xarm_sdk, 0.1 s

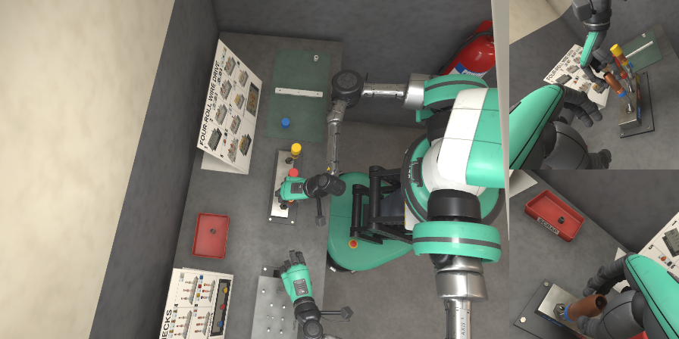R 459 98 168, 0 0 -100, 100 0 0, 23, tips 15 24 125, 24 62 126, 6 63 125, -10 40 66, -21 39 59. L 418 304 208, 14 -38 -91, -32 86 -40, 37, tips 15 -21 124, 24 -73 125, 6 -73 125, -10 -41 66, -21 -40 59. Base. Camera 493 336 1281, 8 -28 -96, -99 -13 -5
right.set_servo_cartesian([459.3, 98.4, 168.2, 179.9, -0.1, 89.9])
right.set_gripper_position(207)
right.move_thumb(15.2, 24.2, 124.8)
right.move_index(24.4, 62.1, 126.0)
right.move_middle(6.3, 63.0, 125.1)
right.move_ring(-9.8, 40.1, 65.9)
right.move_little(-21.0, 39.5, 59.5)
left.set_servo_cartesian([418.3, 304.1, 208.0, -156.1, 0.1, -159.7])
left.set_gripper_position(332)
left.move_thumb(14.7, -20.5, 124.2)
left.move_index(24.3, -72.9, 125.3)
left.move_middle(6.2, -73.1, 125.1)
left.move_ring(-10.2, -40.7, 65.7)
left.move_little(-21.0, -39.5, 59.1)
base.move(0.0, 0.0, 0.0)

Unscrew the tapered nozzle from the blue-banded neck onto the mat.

right.set_servo_cartesian([458.2, 98.9, 169.9, 179.9, -0.1, 89.9])
right.set_gripper_position(56)
right.move_thumb(16.2, 40.2, 120.8)
right.move_index(22.4, 56.1, 124.0)
right.move_middle(6.3, 55.0, 123.1)
right.move_ring(-9.9, 40.1, 65.1)
right.move_little(-21.1, 39.5, 58.5)
left.set_servo_cartesian([418.0, 304.0, 208.2, -156.1, 0.2, -159.7])
left.set_gripper_position(330)
left.move_thumb(14.8, -20.9, 124.1)
left.move_middle(6.2, -72.9, 125.2)
left.move_ring(-10.2, -40.6, 65.4)
left.move_little(-20.8, -39.5, 59.1)
base.move(0.1, 0.0, 0.0)
